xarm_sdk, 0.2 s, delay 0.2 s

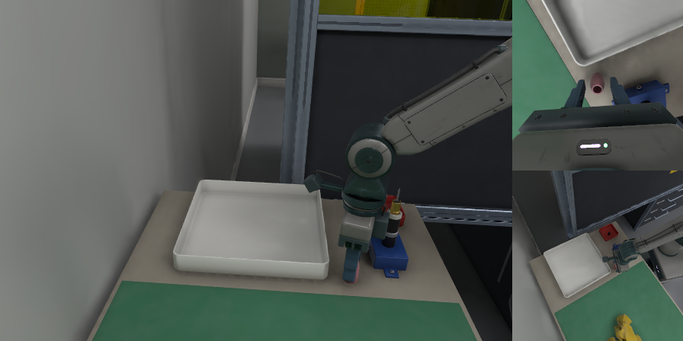R 485 89 33, 0 0 -100, 0 -100 0, 44. Camera 438 699 523, 32 -83 -46, -93 -37 2
arm.set_servo_cartesian([484.8, 89.1, 32.9, 179.9, -0.2, 0.3])
arm.set_gripper_position(344)

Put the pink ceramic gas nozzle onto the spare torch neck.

arm.set_servo_cartesian([484.3, 89.3, 16.8, 179.9, -0.3, 0.3])
